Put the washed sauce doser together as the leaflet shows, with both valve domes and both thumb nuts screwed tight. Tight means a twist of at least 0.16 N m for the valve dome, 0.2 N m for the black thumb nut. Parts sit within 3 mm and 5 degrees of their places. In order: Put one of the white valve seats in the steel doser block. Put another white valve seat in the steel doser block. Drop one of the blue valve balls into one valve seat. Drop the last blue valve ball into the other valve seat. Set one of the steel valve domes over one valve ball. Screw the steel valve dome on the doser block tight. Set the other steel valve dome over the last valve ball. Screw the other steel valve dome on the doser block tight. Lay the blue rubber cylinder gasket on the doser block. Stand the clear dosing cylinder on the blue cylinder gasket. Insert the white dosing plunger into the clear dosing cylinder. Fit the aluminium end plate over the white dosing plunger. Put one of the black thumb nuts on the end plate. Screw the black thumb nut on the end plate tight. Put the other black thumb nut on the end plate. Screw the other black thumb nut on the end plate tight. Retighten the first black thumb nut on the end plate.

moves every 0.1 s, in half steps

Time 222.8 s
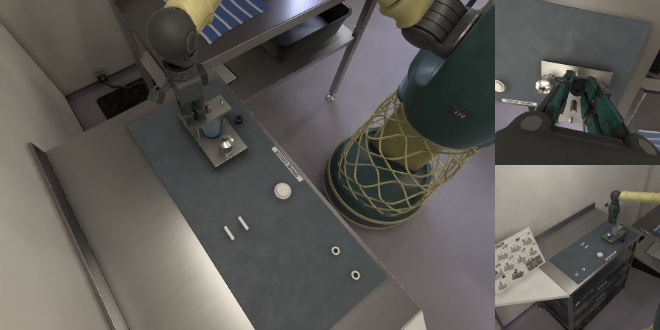C565 R467648356500600500458500591024e524584462

R502500498500588500500e509482494
R502500498500598500500
R502500500500600500500
R502500500500600502500e516472489
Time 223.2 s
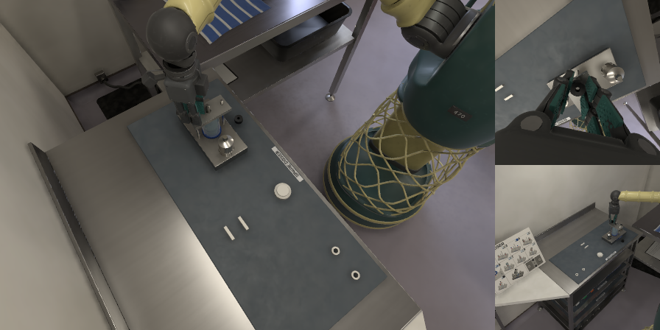C565 R467648356500600500529500596024e527578460

R502500500500600500500
R502500500500600500500
R502500500500600500500e517466483
R502500500500600500500
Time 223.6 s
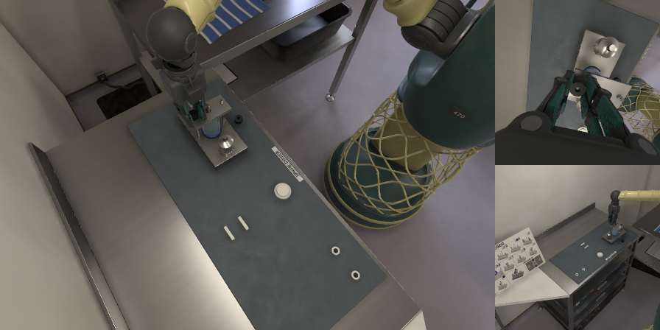C565 R467648356500600500586500551024e531572457

R502500500500600500500e521466478
R502500500502600500500
R502500500502600500500e526462471
R504500499502600500500
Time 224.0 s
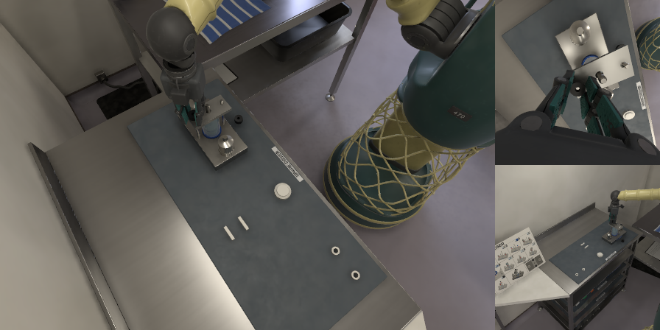C565 R467648356500600499599500487024e536564451

R504498499502600500500e527462465
R504498499502600500500
R504498499500602500500
R504498499500600500500e533462456
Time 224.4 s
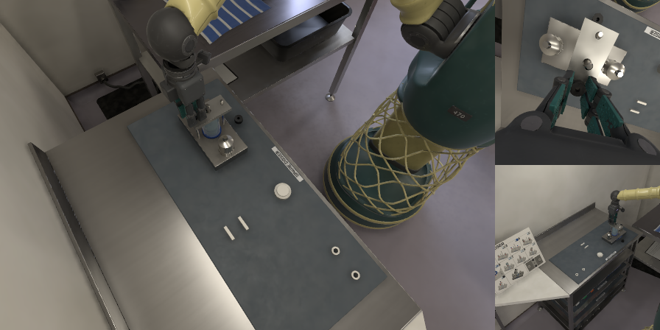C565 R467648356499600500556500417024e542555443

R504498499500600498500
R504500499500600498500
R504500499502600500500e535468445
R504500499502600500500
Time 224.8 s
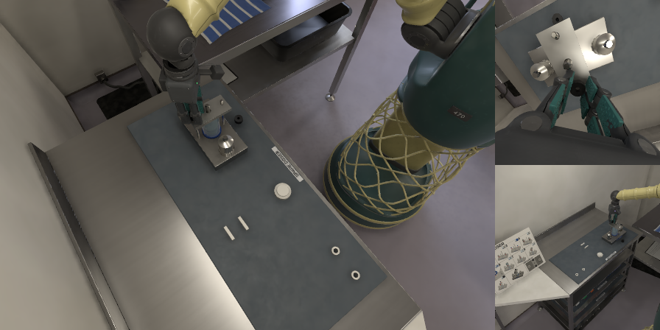C565 R467648356500600500485500401024e550548433

R504500499500600500500
R504500499502600500500e536476437
R504500499502600500500
R504500499500600500500
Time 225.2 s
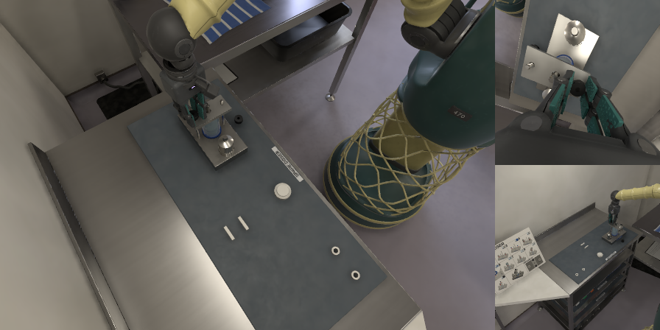C565 R467648356500600499421500438024e557543420

R502498498500600500500
R502498498502600500500e535492429
R502498498502600500500
R502498500500600500500
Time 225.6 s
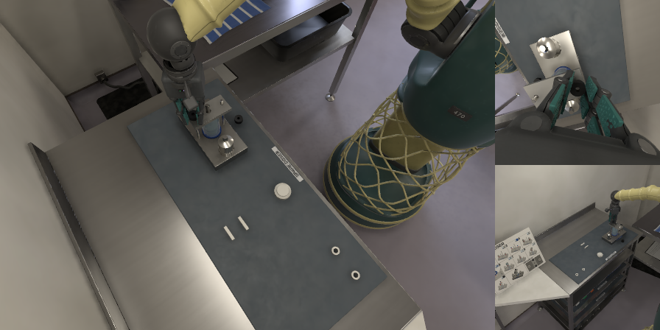C565 R467648356500600500400500509024e565541405

R502498500502600500500
R502498500502600500500e530508426
R502498500500596500500
R502498500500574500500
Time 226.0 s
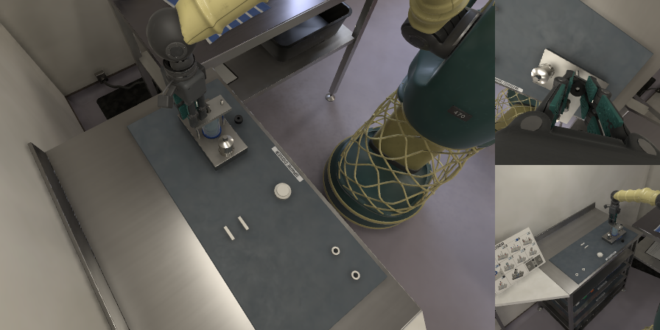C565 R467648356500600499426500567023e572542390

R502500500502546500500e520514450
R502498500502522500500
hold
hold
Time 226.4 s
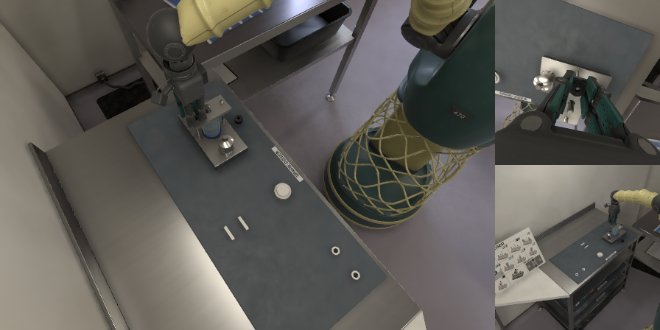C565 R467648356500600500442500582023e574544384

R502498500500500500514
R502498500500500500510
hold
hold
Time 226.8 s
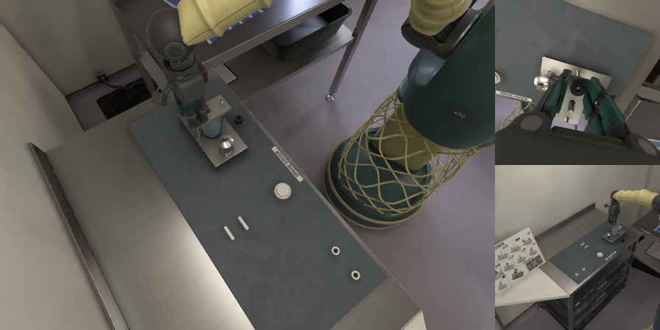C565 R467648356500600499442500582033e575544384

hold
R500488500
R500476500500498500500
R500470500500484500500
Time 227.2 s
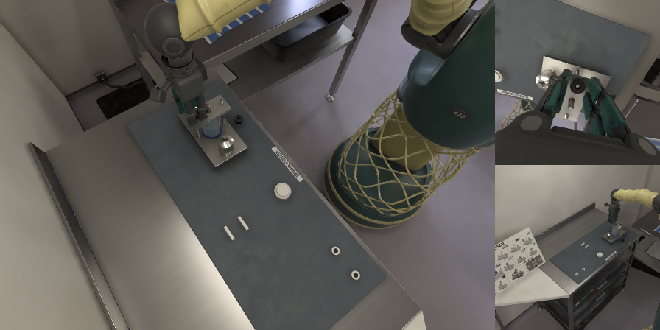C565 R467645356500600500441500581033e575543384

R502472500500466500500
R502484500500436500500
R502496500500408500500
R500500500500396500500
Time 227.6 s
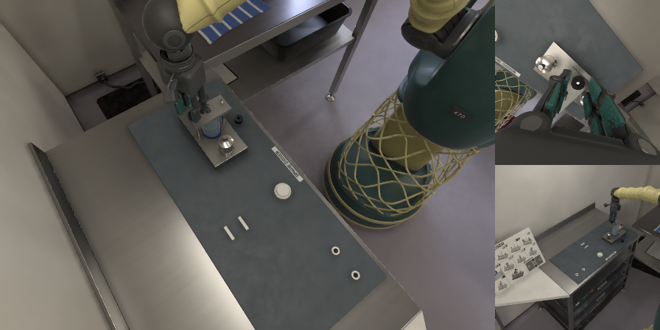C565 R467642356500600500408500538033e573540393

R500500500500394500500e466492577
R502498498500392500500
R502498500500392500500
R500498500500394500500e463508579
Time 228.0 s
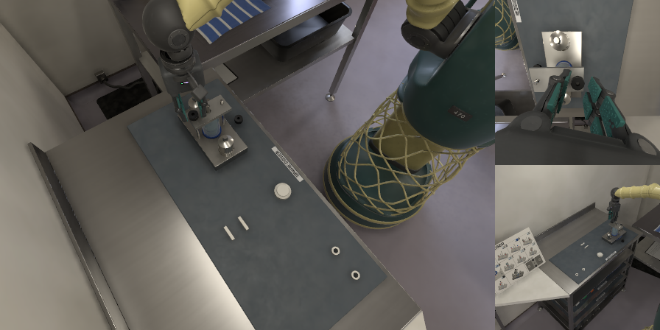C565 R467642356500600500408500460033e566540408

R500498500500394500500
R500500500500394500500
R502500500500394500500e457520572
R504500497500394498500
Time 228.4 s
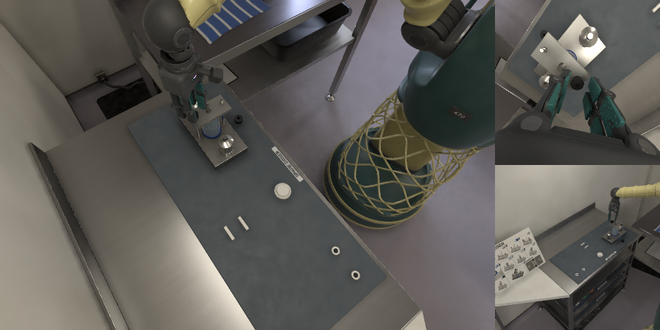C565 R467642356500600500465500406033e557543424

R502498500500394498500
R502498500500394500500
R502498500500394500500e460534562
R502498500500394500500
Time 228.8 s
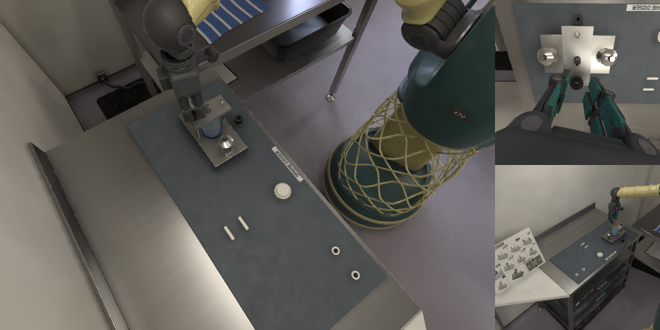C565 R467642356500600500542501409033e548549438

R500502502500394498500
R502502500500394498500e464542549
R502500498500392500500
R500498500498392500500
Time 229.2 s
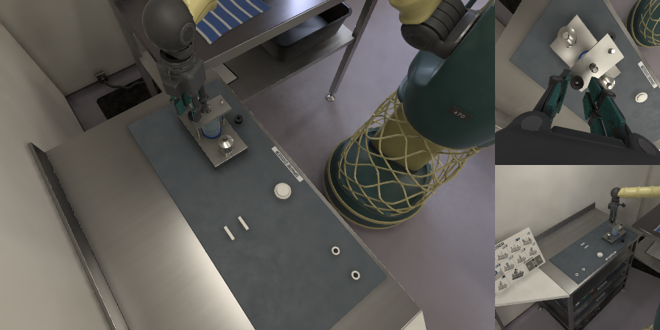C565 R467642356500600500595500468033e541558448

R500500500500394500500e467544536
R502500500500394500500
R502500498500394500500
R502498498500394500500e474540525
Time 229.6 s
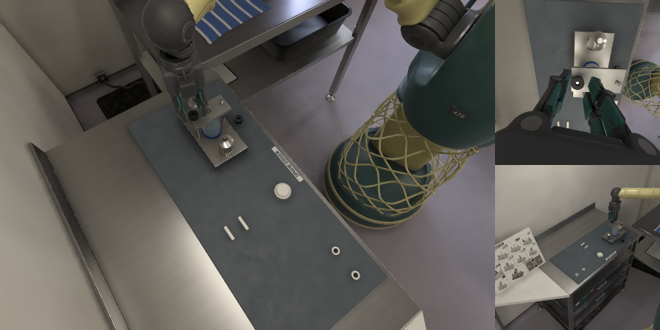C565 R467642356500600500589500545033e534566454

R502498500500394500500
R502502500500392500500
R502500500500392500500
R502498500500394500500e478536516
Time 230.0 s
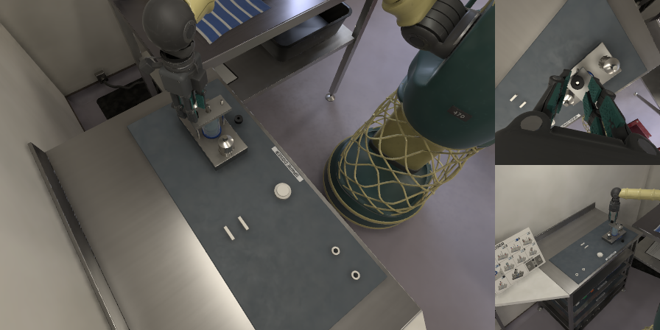C565 R467642356500600500530500595033e530574459

R502498500500394500500
R500500500500394500500
R502502500500398500500e486530511
R502508498500422500500
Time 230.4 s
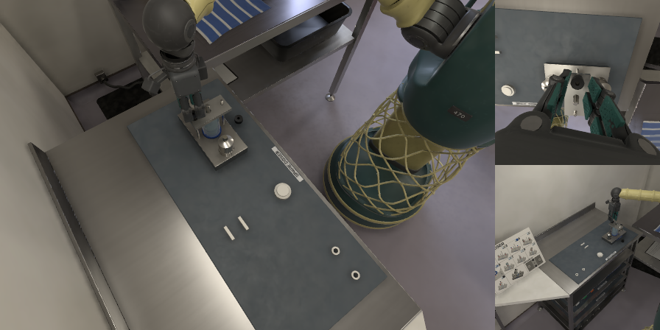C565 R467642356500600500456500590033e526581461

R502518500500450500500
R500524500500476500500
R500522500
R502516500
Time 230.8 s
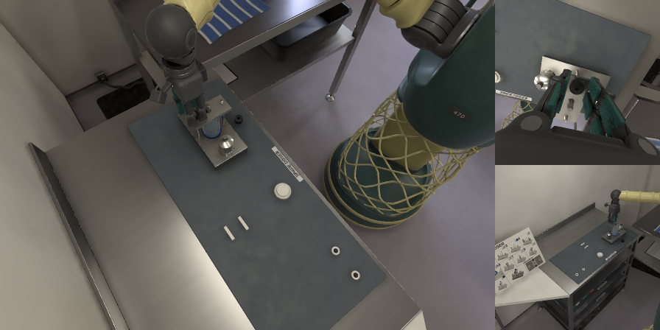C565 R467647356500600500442500582033e524584462

R502510498
R502506498
hold
hold
hold
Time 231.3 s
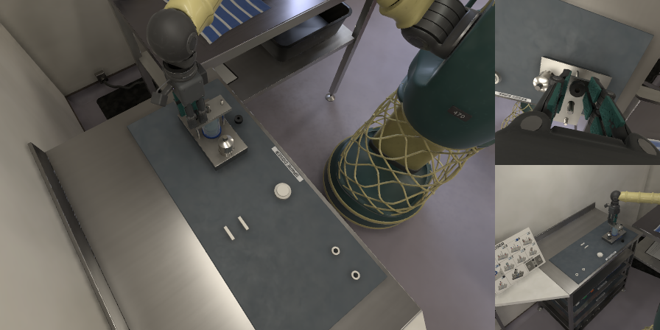C565 R467649356500600500442500582033e524584462

R502498500500500500467
hold
hold
hold
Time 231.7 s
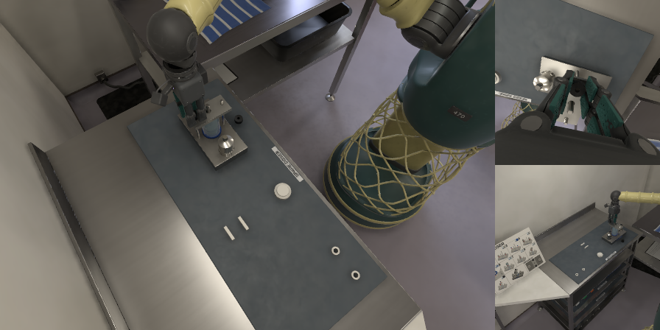C565 R467649356500600500442500582023e524584462

hold
hold
R502498500500516500500
R502500500500536500500e502496498
R502500500500562500500
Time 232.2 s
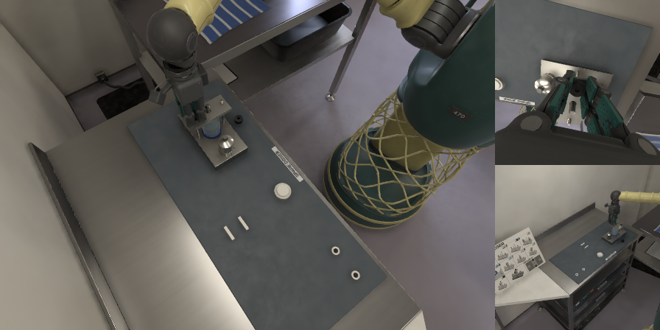C565 R467649356500600500453500588023e524584462

R502500500500586500500
R502500500500598500500e512474490
R502500500500600500500
R502500500500600500500e514474487
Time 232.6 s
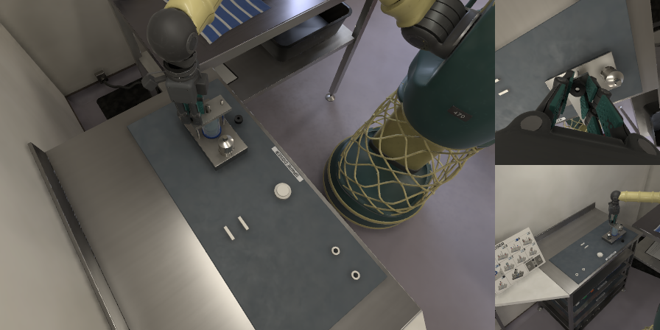C565 R467649356500600500510500599023e527578460

R502500500500600500500
R502500500500600500500
R502498500500600500500e517468483
R502498500500602500500
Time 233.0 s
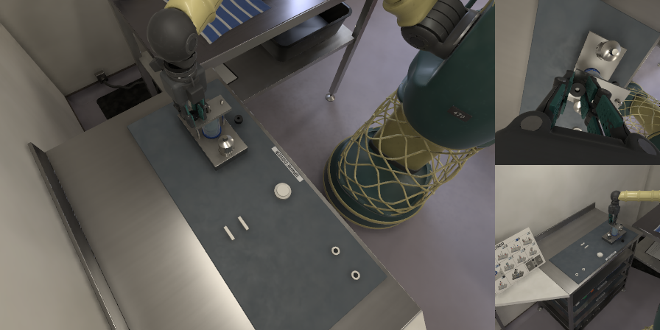C565 R467649356500600500575500566023e531572457

R502498500500600500500
R502498500502600500500e522464474
R502498498502600500500
R502498498500600500500
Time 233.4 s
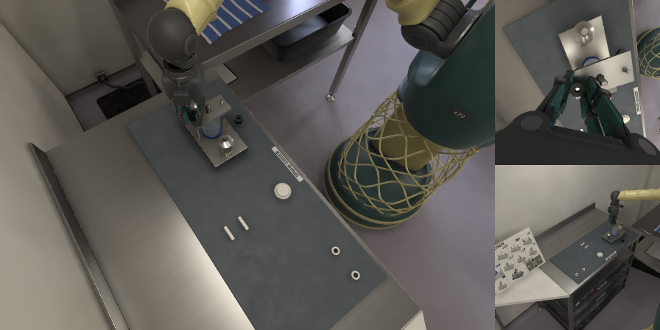C565 R467649356500600500599500487023e536564451

R502498500500600500500e529462465
R502498500500600500500
R502498500500600500500
R502498500500600500500e529464457
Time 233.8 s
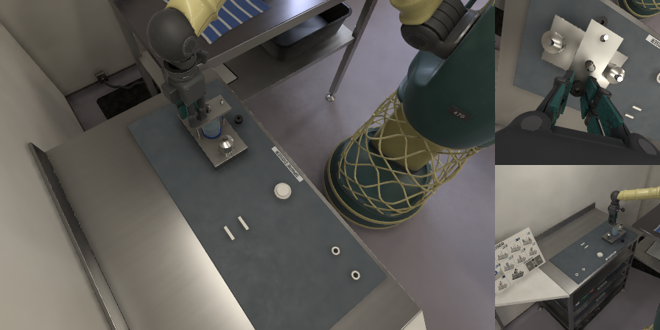C565 R467649356500600500564500423023e543555443

R502498500500600500500
R502498500500600500500
R502498500500600500500e536470447
R502498500500600500500
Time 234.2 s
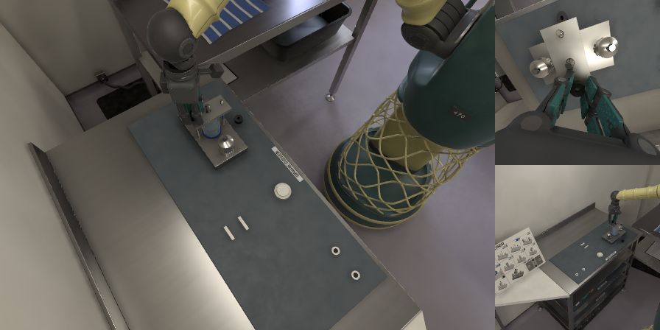C565 R467649356500600500494500400023e550548432

R502498500500600500500
R502498500500600500500e536476437
R502498500502600500500
R502498500502600500500e537482433
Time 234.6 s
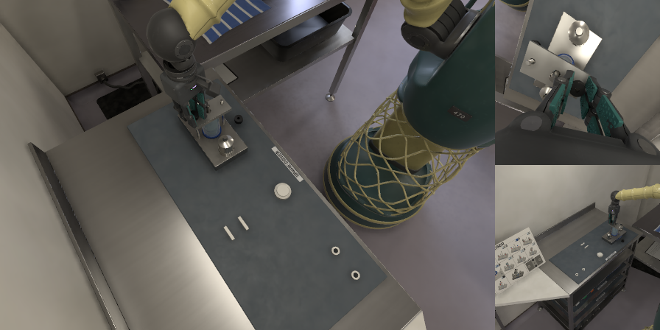C565 R467649356500600499427500431023e558543419

R504498499502600500500
R504498499502600500500
R504498499502600500500e536496427
R504498499502600500500
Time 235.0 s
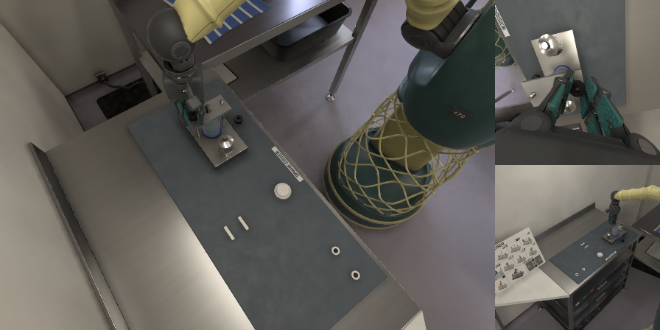C565 R467649356500600499400500499023e566541404

R504498499502600500500
R504498499502600498500e530508426
R504498499502594498500
R504498499502574500500
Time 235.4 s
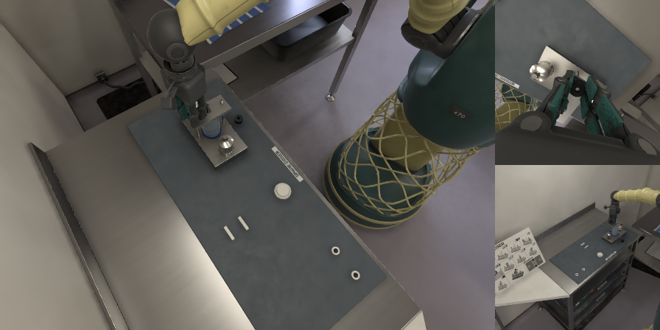C565 R467649356500600500426500567023e572542389

R504498499500548500500
R504498499500524500500
hold
hold
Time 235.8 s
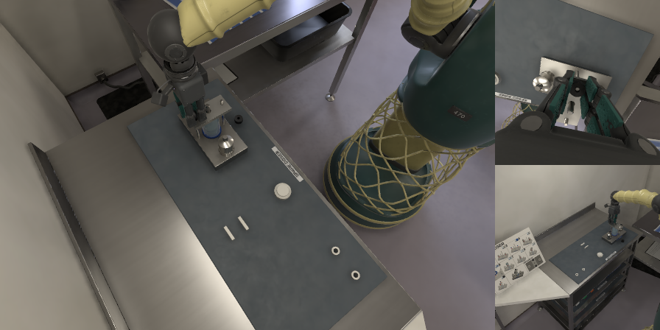C565 R467649356500600500443500582023e574544384

hold
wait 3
R504498499500498500514
R504498499502498500510
hold
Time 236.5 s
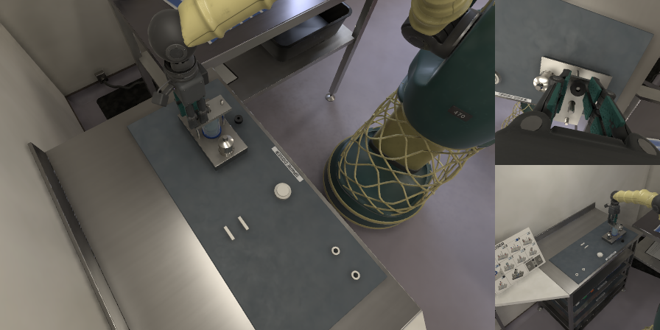C565 R467649356500600500443499582033e575544383

hold
R500494500
R500482500
R502472500500490500500e511498494
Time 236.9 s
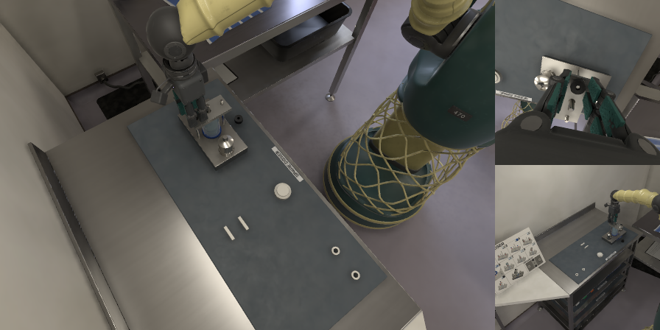C565 R467646356500600500442500581033e575543383

R502468498500476500500e510498496
R500476498500452500500e498492523
R500490500500420498500e481484554
R499500504500400498500
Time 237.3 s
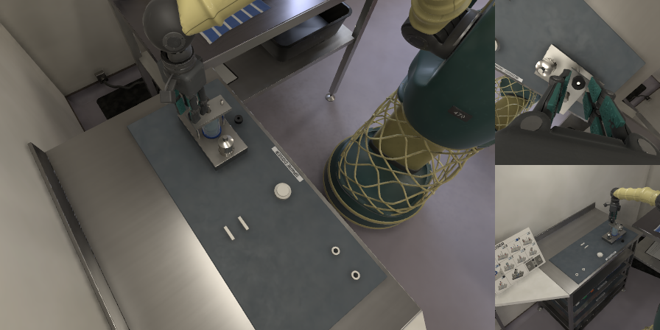C565 R467643356500600500412500547033e575541388

R500500500500394500500
R502500498498394500500
R502498500498392500500e463496581
R500498502500394500500
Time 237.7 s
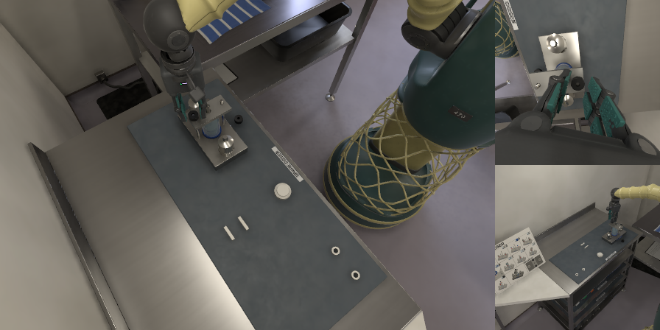C565 R467643356500600500405500469033e568539404

R500498502500394500500e460506578
R502500498500394500500
R502500500500394500500
R500500502500394500500e457522572
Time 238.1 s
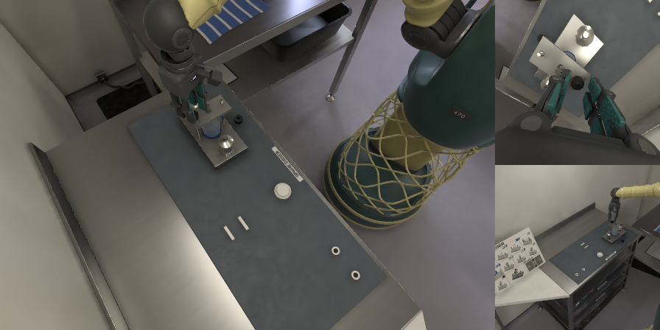C565 R467643356500600500455500411033e560541420

R500500500500394500500
R500500500500394498500
R502498500500394500500e458532564
R502498498500392500500
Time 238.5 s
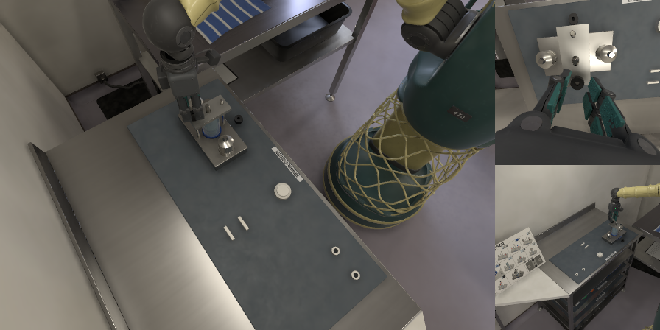C565 R467643356500600500533500406033e551547434

R502498500500392500500
R502500500500394500500e462538551
R502500500500394500500
R502500500500394500500
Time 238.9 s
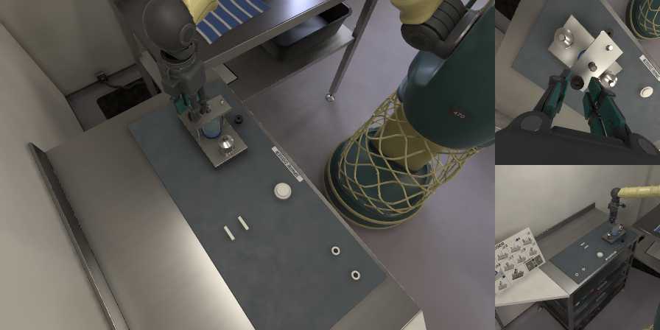C565 R467643356500600500586500449033e543555445

R502500498500394500500e466542538
R504500497500394500500
R502500500500394500500
R502500500500394500500e470542527
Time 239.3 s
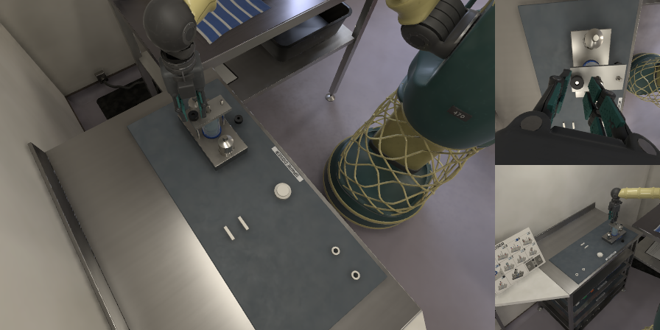C565 R467643356500600500593500536033e536564453

R502498500500394500500
R500500500500394500500e466552528
R500500500500394500500
R500500500500394500500e475544518
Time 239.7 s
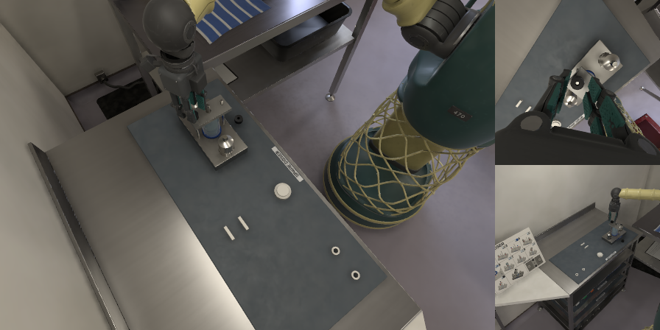C565 R467643356500600500549500587033e530574459

R502500498500392500500
R504500497500392500500
R502500500502394500500e483530509
R502504500500410500500
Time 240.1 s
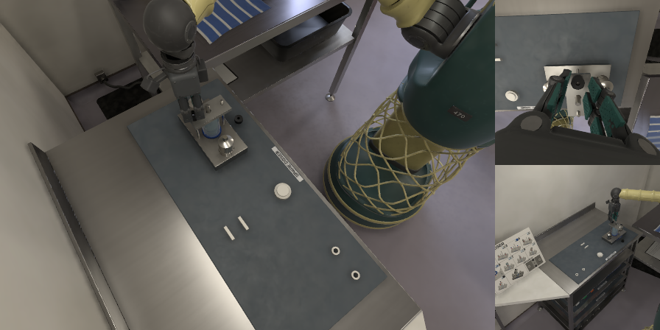C565 R467643356500600500463500593033e526581461

R502514500500436500500
R502520500500464500500
R502522500500486500500
R502518500
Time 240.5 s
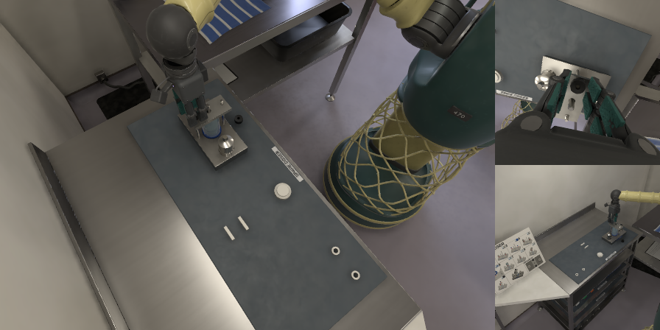C565 R467647356500600500442500582033e524584462

R502514500
R502508498
hold
hold
hold
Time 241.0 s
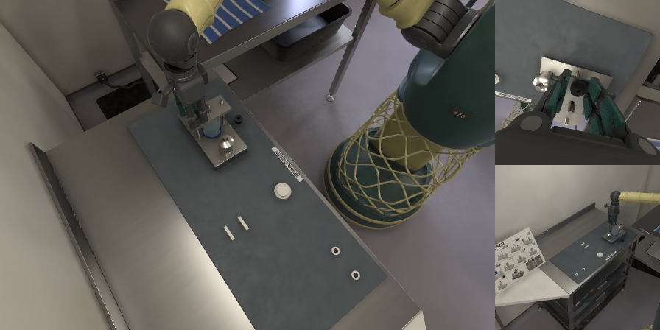C565 R467649356500600500442500582033e524585462

R502498500500500500467
hold
hold
hold
